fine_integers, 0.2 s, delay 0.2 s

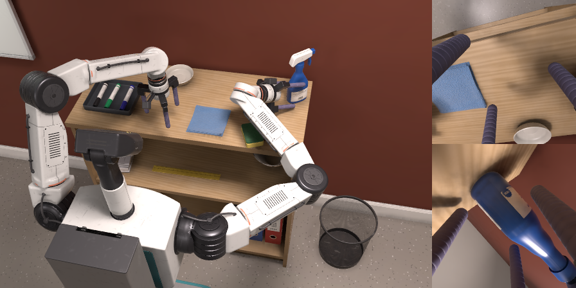R 777 -394 442, 64 -65 -41, 71 70 0, 96. L 559 51 466, 0 0 -100, 0 100 0, 116. Camera -610 -492 1731, 63 19 -75, 23 -97 -6
77663,-39432,44200,7815,18702,-5045,9572,55883,5118,46559,-4,-31401,-33,11600

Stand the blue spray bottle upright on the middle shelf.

80625,-42531,43894,7769,18684,-4998,9572,55892,5104,46562,-4,-31409,-14,11600
